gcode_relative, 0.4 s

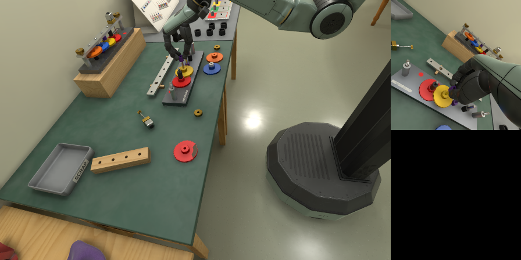R 688 41 927, 5 0 -100, 100 -2 5, 8, tips 21 44 149, 31 71 149, 8 70 149, -13 52 68. Base. Camera 448 664 1310, 24 -58 -78, -97 -20 -15

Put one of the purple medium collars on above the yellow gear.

G91 G1 X-0.4 Y-0.5 Z-3.2 A0.0 B0.0 C0.0 S0.0
